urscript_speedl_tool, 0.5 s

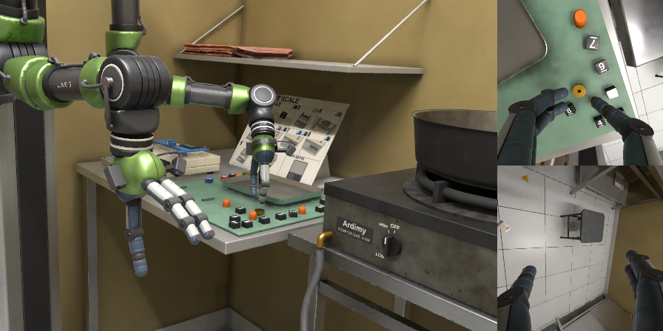R -98 275 690, 44 81 -38, 62 -58 -53, 126, tips 0 -75 146, 12 74 147, -12 74 147. L 47 359 1302, -1 100 1, 16 1 -99, 35, tips 0 26 146, 12 -26 147, -12 -25 146. Base. Camera 423, 1 21 98, 100 -5 0

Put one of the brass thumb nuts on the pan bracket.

speedl(in_tool([0.000, 0.000, 0.000, 0.00, 0.00, 0.00]), a=5) # right
rq_move(0) # right
set_thumb([0.000, 0.000, 0.000]) # right
set_index([0.000, 0.000, 0.000]) # right
set_middle([0.000, 0.000, 0.000]) # right
speedl(in_tool([-0.001, -0.001, 0.004, 0.00, 0.00, 0.00]), a=5) # left
rq_move(185) # left
set_thumb([0.000, 0.000, 0.000]) # left
set_index([0.000, 0.000, 0.000]) # left
set_middle([0.000, 0.000, 0.000]) # left
set_base([0.000, 0.000, 0.000])
